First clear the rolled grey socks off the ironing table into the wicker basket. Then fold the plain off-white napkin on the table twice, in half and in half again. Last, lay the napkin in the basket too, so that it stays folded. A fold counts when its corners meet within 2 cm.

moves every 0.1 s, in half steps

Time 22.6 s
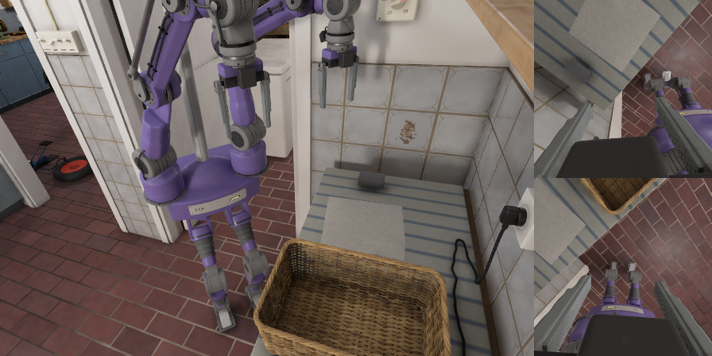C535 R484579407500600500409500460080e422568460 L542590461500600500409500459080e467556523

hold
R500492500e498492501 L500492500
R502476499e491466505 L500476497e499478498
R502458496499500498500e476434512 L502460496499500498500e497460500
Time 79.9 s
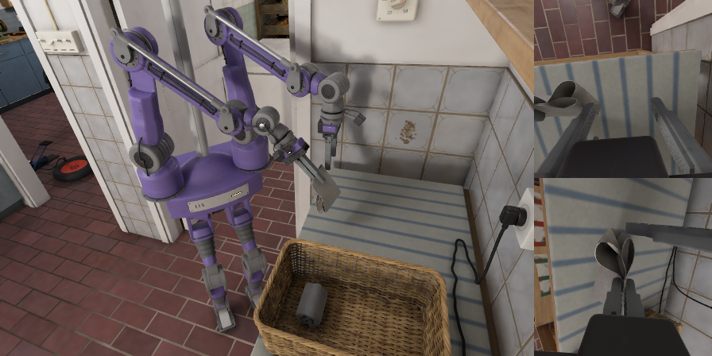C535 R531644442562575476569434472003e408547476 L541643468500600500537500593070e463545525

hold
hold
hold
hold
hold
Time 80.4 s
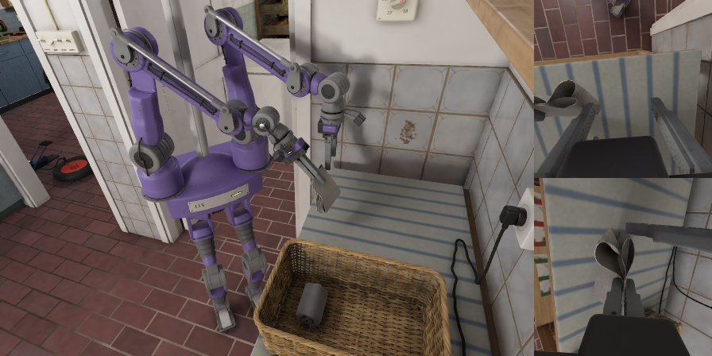C535 R531644442562575476569434472003e408547476 L541643468500600500537500593070e463545525

R502492493499500498500
R504480483
R509464470499500496500
R511450457
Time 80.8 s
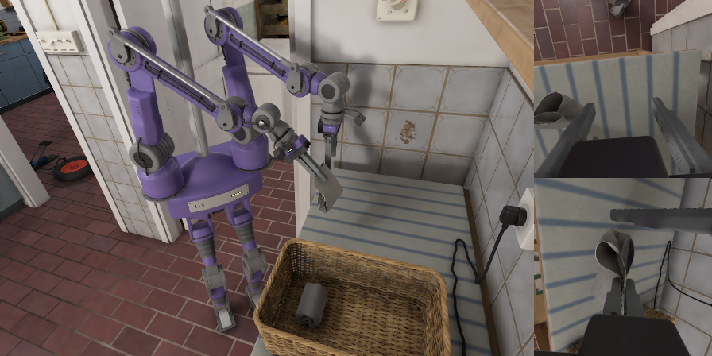C535 R532638438563573475568432473003e406546476 L541643468500600500537500593070e463545525

R515436446498500494500
R516428438496500493500
R518426436496500493500
R518428434496500493500
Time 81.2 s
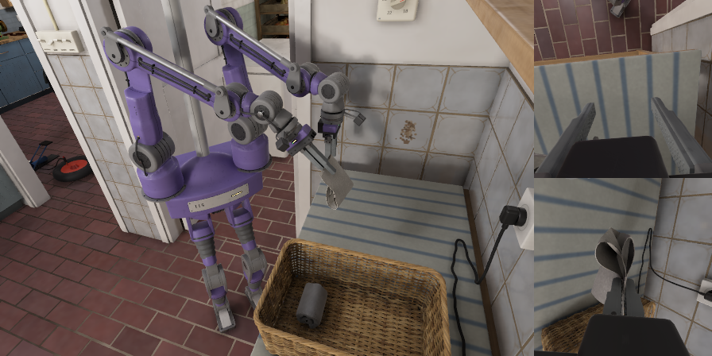C535 R536623425566571474566429474003e403546476 L541643468500600500537500593070e463545525

R520436429496500493500
R522450423496502493500
R524468416496502493500
R524482410496500493500
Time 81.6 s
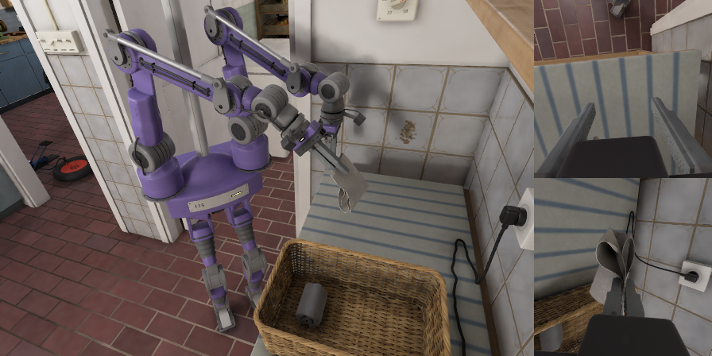C535 R540614407569567472562425475003e407547473 L541643468500600500537500593070e463545525

R526492406496500493500
R526496403496500493500
R525498402496500493500
R524500403498500494500
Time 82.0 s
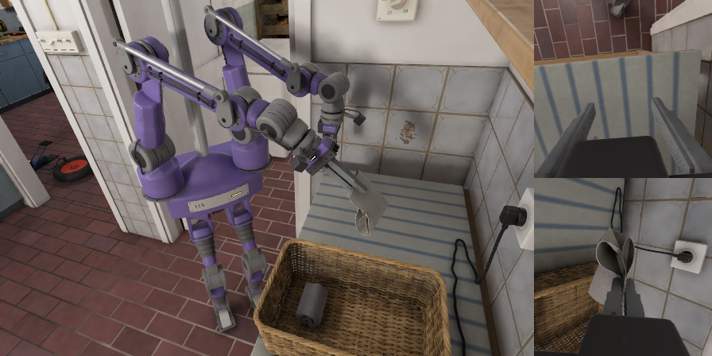C535 R546613386573563471558422477003e417551464 L541643468500600500537500593070e463545525

R525500404498502494500
R526500403496502493500
R526498403496500493500
R525498402496500493500
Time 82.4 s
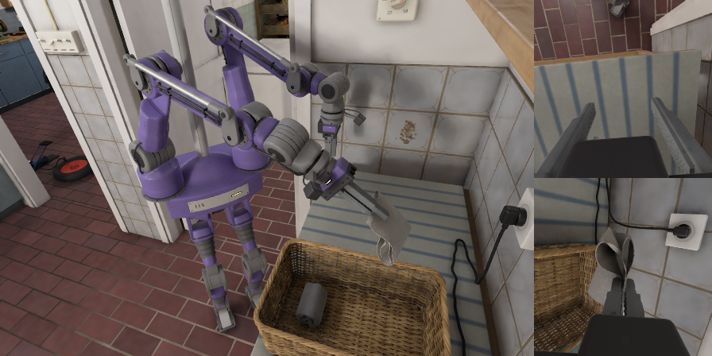C535 R551613366575559470555419478003e426558453 L541643468500600500537500593070e463545525

R525498402496500493500
R525500404496500493500
R522508414496500493500
R520518427498502494500
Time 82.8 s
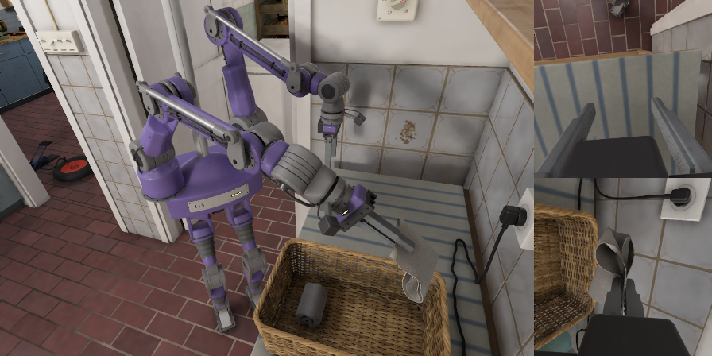C535 R556614346578555469551416480003e434570441 L541643468500600500537500593070e463545525

R515534446
R508552465497500497500
R503568485
R502576496
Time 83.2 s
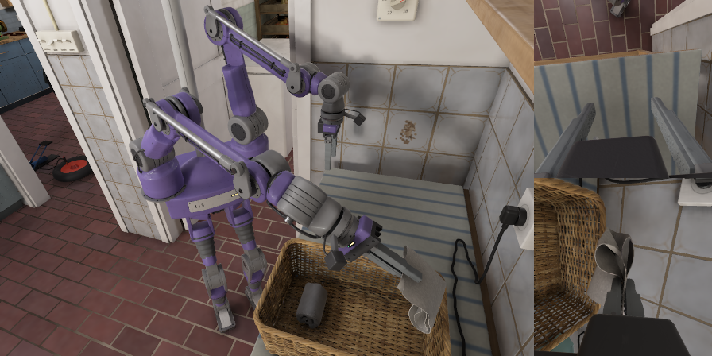C535 R558626340579553468549415481003e438579435 L541643468500600500537500593070e463545525

R501580502
R500580503
R498574501
R500568500
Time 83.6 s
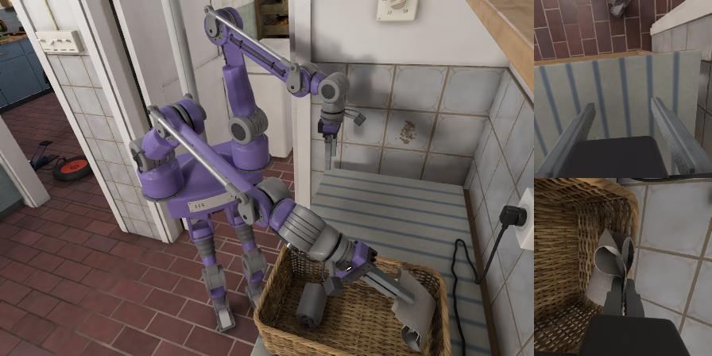C535 R558642340579553468549415481003e440582433 L541643468500600500537500593070e463545525

R498562501
R496554501501500502500
R491548502501500504500
R485546504504500507500
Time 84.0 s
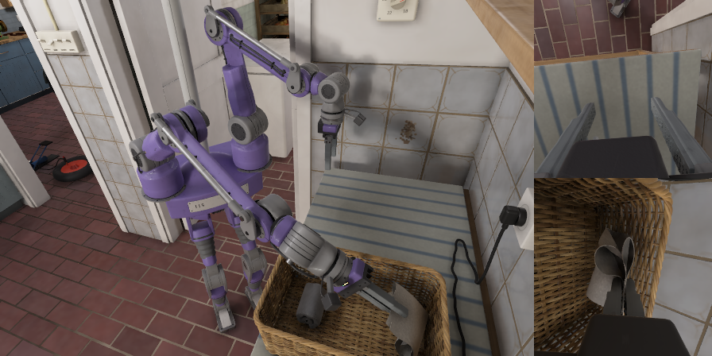C535 R557654340578555469551416480003e441586431 L541643468500600500537500593070e463545525

R479546509503500510500
R473544512505500512500
R469540513506502513500
R465538514506500516500
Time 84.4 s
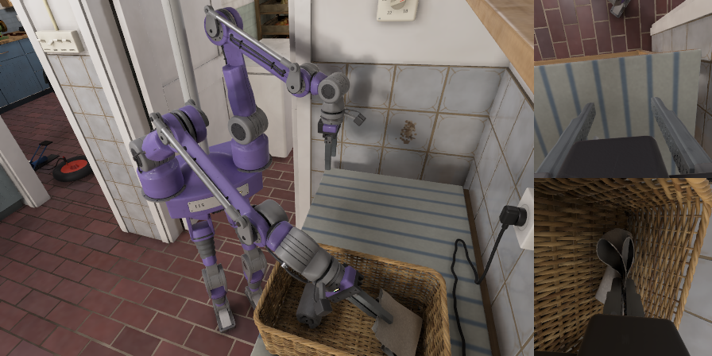C535 R551663343572562471558422477003e441586431 L541643468500600500537500593070e463545525

R462536513506500516500
R462534513507500518500
R465530514508500516500
R469526513506500513500
